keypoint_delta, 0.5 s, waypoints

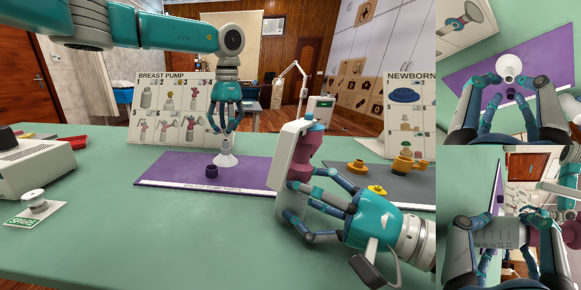R 145 198 248, -69 5 72, 48 -71 52, 64, tips 0 -43 122, 35 0 123, 0 34 123, -41 0 122. L 23 145 473, 0 100 0, 97 0 25, 34, tips 0 23 123, 23 0 123, 0 -24 123, -24 0 123. Base. Head 36 23. Camera 254, 0 39 92, 100 0 0

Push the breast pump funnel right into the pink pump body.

R500501500506492506494509493t500499500i501500500m500501500r499500500 L501525497512500505489500498t500506500i506500500m500494500r494500500 B500500500 E499500
